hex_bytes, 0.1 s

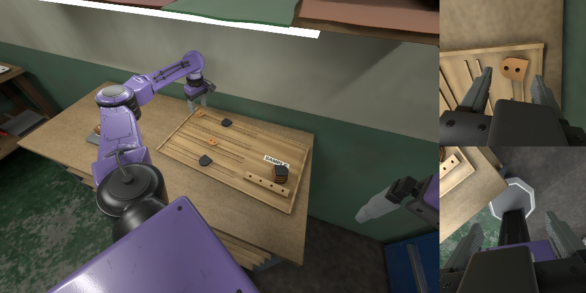R 254 269 51, 0 100 0, 64 0 -77, 94. L -102 535 677, 0 100 0, 70 0 72, 60. Base. Head 50 51. Camera 597, 0 78 63, 100 0 0

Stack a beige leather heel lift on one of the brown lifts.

8008008008008008000007FF80084C8008008005DC800800800800800
